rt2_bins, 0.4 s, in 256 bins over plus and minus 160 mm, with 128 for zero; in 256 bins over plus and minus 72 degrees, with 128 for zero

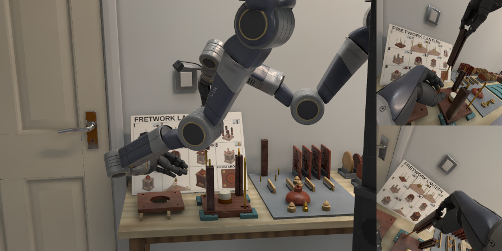R 540 52 323, 18 -11 -98, 85 -48 21, 9, tips 16 29 125, 16 61 125, 7 45 62, -10 42 56, -22 42 51. L 502 167 146, -36 -80 -49, -83 51 -22, 11, tips 15 -34 124, 21 -60 126, 4 -60 125, -12 -60 122, -28 -62 109. Base. Camera -661 887 581, 82 -53 -21, -54 -84 -3

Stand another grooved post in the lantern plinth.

0 129 129 122 128 128 127 255 128 128 128 128 128 128 128 128 128 128 128 128 128 128 128 128 128 128 128 128 128 227 128 128 128 128 128 128 128 128 128 128 128 128 128 128 128 128 128 128
